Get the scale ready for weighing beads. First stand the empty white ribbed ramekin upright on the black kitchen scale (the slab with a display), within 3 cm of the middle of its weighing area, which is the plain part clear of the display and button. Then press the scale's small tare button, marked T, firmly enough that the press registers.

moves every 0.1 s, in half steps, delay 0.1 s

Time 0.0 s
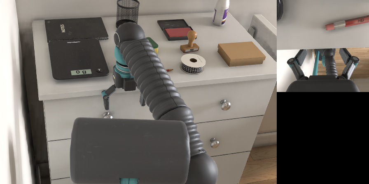C539 R505688467500600500597500525096e543665385

hold
R500494500
R500484500e500484500
R500468500e500466500
R500454500e500456500
R500448500e499456502
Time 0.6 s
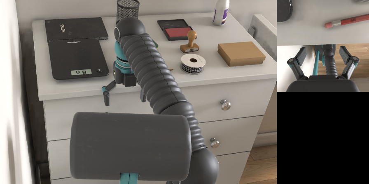C539 R505683467500600500597500525096e543661385

R500450500e499456502
R500454500e500456500
R500456500e500456500
R500456500e500456500
R500458500e500456500
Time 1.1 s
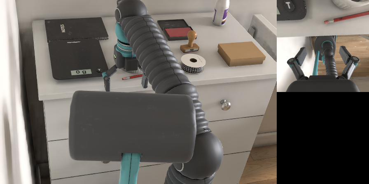C539 R505670467500600500597500525096e543650386

R500462500e501458498
R500472500e502460494
hold
hold
hold
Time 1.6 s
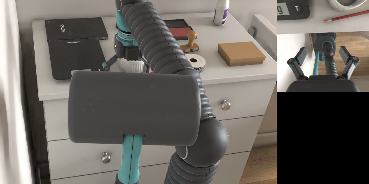C539 R504663467500600500597500525096e543640385

hold
R500498500
R502498501
R503494512502500501500
R508490526504500501500
R510486537506500502500
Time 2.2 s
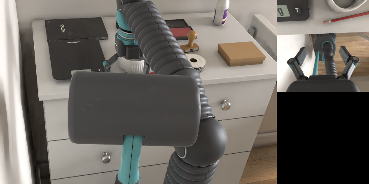C539 R505662468499600501597500525096e543640386

R512484544506500502500
R512488551507500500500
R512490554509500502500
R510494557509500502500
R508494559509500502500
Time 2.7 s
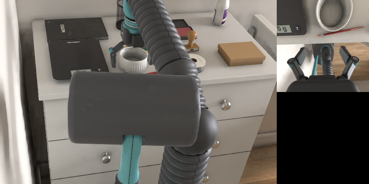C539 R508659481498600507597500525096e539639392

R506496559509500502500
R506498555509500502500
R506500552509500502500
R504498551506500502500
R502498544506500502500
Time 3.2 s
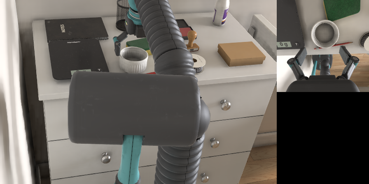C539 R510658496496599514597500526096e536639402

R501500536
R501500518504500501500
hold
R500498500
hold
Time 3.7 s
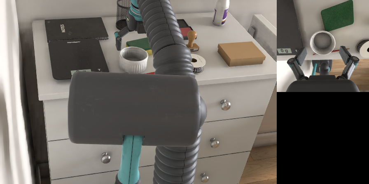C539 R510658502495598517597500526096e535640407

R500500500
R499506502
R496514505
R495522506
R495526506
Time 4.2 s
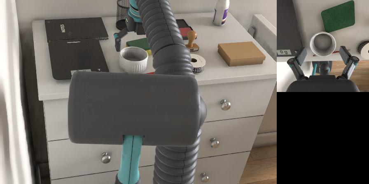C539 R509660503495598517597500526096e535640407

R496530505
R498530503
R500528503
R500528503
R499524502
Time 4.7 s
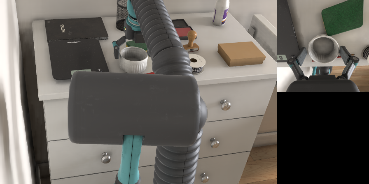C539 R509668504495598517597500526096e535639405

R499518502
R500510500
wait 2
R502500501500500500460
R500500500500500500460
R500500500500500500460
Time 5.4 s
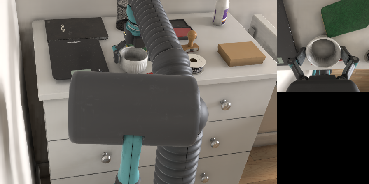C539 R509672504495598517597500526096e536639404

hold
hold
hold
hold
R500500500500500500460
R500500500500500500490
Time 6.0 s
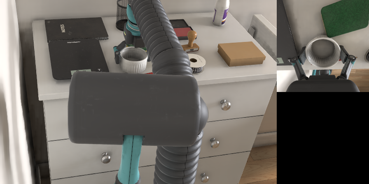C539 R509671504495598517597500526088e536639404

R500500500500500500490
R500500500500500500490
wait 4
R500496500
R500490500
R500484500
R500480500
R498476499
R494474498
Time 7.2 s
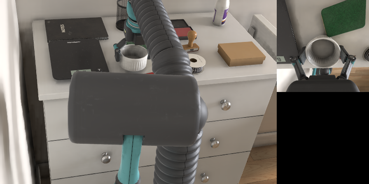C539 R509669504495598517597500526088e535639405

R490474497
R483474500
R473476500
R463480500
R460486503
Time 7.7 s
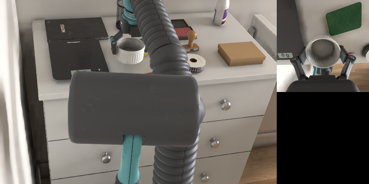C539 R505662504495598517597500525088e534640408

R459494504
R459496504
R458496503
R455496506
R452496507
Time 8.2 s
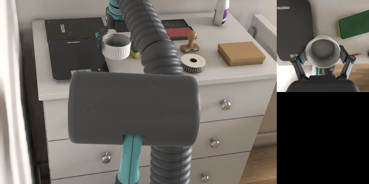C539 R494660505496598517597500525088e531640413

R451498508
R453498510
R452500511
R452500511
R456500509
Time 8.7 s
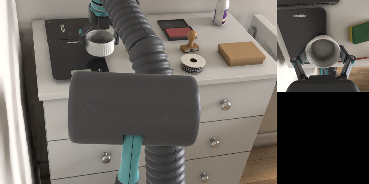C539 R481660507495598517597500525088e525642420

R458498506
R460498507
R460502507
R462508507
R465512504
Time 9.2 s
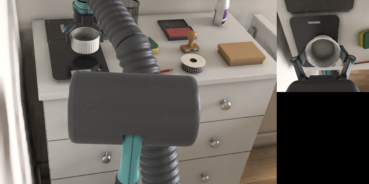C539 R469660509495598517597500525088e519645427

R476514502
R487516500
R493516500
R497518498
R500514500
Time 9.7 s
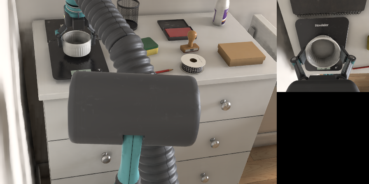C539 R464664510495598517597500526088e516646428

R501510498
R501504498
hold
hold
R500502500
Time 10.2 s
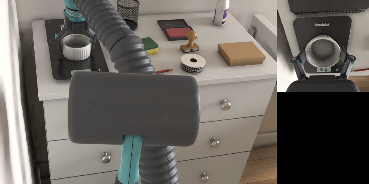C539 R463667510495598517597500526088e517645426

R500504500
hold
hold
R500504500500500500514
hold
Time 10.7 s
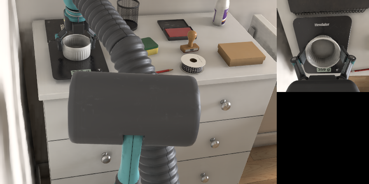C539 R463667510495598517597500526088e517645426

hold
hold
hold
hold
R500492500
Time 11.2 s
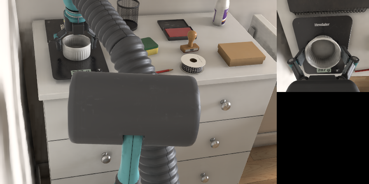C539 R463668510495598517597500526096e517645426

R500482500
R501470498
R502464497
R504462495
R502468494
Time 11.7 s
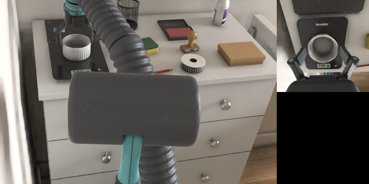C539 R464661509495598517597500526096e516646428

R501476496
R500490497
hold
hold
hold
R506496492498500499500
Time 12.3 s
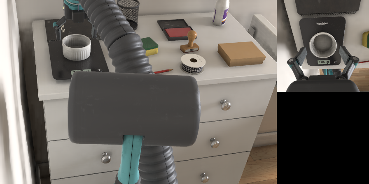C539 R464657508495598517597500526096e515647430

R512494481
R518492473496500499500
R522494471496500499494
R526498472494500498500
R530498470492500497473
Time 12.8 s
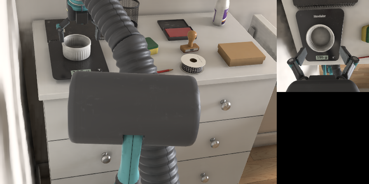C539 R468656503496599515597500526096e518645426

R532500471491500498500
R534502468491500498460
R536506469490500497460
R534508471490500497460
R530512473491500498466
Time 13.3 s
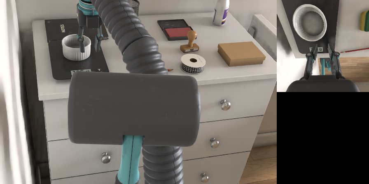C539 R477657495498600507597500526023e523642419

R528516473492500497500
R523520480
R518524483496500499500
R512524487496500499500
R508524489
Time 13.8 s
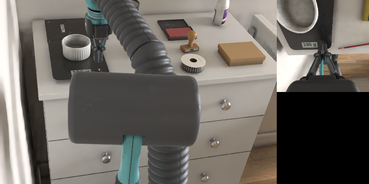C539 R483662489499600501597500526000e528641412

R505514494
hold
hold
hold
R501506498
R501512498
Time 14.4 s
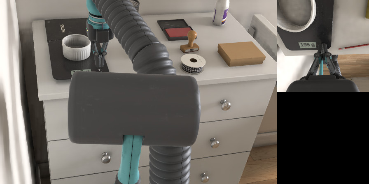C539 R484664488500600500597500526000e530640410

R500514497
R498514499
R500512500
R500510500
R501508498
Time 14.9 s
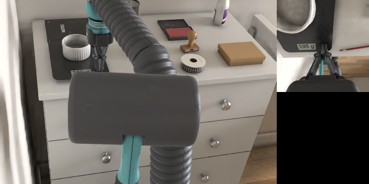C539 R483668488500600500597500526000e530640409

R501506498
R501504498
R501504498
hold
hold
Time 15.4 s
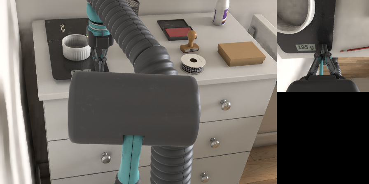C539 R484669487500600501597500526000e531640408

R500506500
R500508500
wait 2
R500502500
R500496500
R500484500
R500472500
R501466498
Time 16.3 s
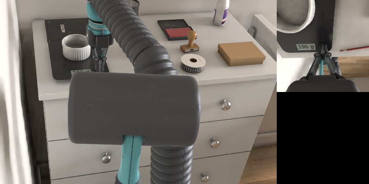C539 R484668487500600501597500526000e531640409

R501468498
R500480500
hold
hold
hold
